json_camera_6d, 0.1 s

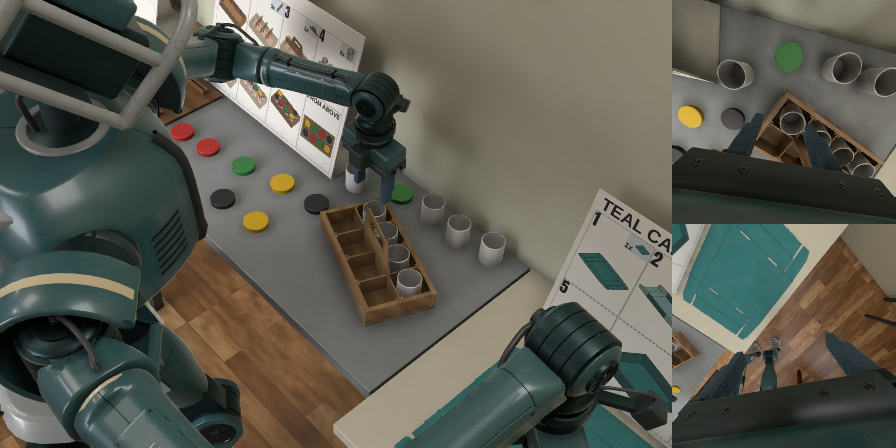R 195 246 843, -1 69 73, 8 73 -68, 110. L 66 -67 1481, 1 65 76, 66 57 -49, 58. Base. Camera 1124, 1 -69 -73
{"right": {"position": [0.195, 0.246, 0.843], "rotation": [0.997, -0.050, 0.058, 0.076, 0.726, -0.683], "gripper": 0.110}, "left": {"position": [0.066, -0.067, 1.481], "rotation": [0.751, -0.507, 0.423, 0.660, 0.566, -0.495], "gripper": 0.058}, "base": [0.000, 0.000, 0.000]}

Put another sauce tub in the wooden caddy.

{"right": {"position": [0.196, 0.246, 0.843], "rotation": [0.997, -0.050, 0.058, 0.076, 0.726, -0.683], "gripper": 0.110}, "left": {"position": [0.063, -0.076, 1.488], "rotation": [0.632, -0.604, 0.485, 0.775, 0.488, -0.402], "gripper": 0.058}, "base": [0.000, 0.000, 0.000]}
